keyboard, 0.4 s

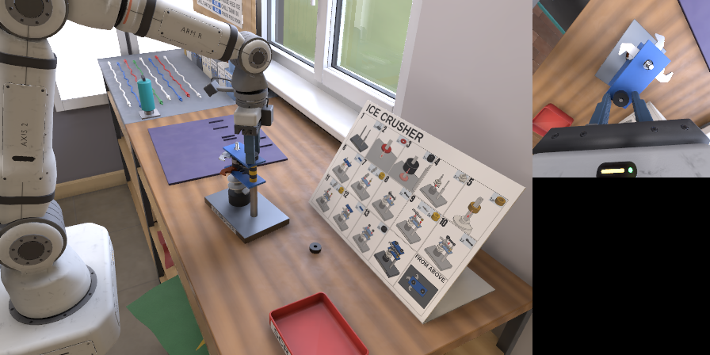R -31 449 796, 1 100 0, 20 0 98, 35. Camera 643, 0 54 84, 100 0 0

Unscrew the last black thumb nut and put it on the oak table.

> e47
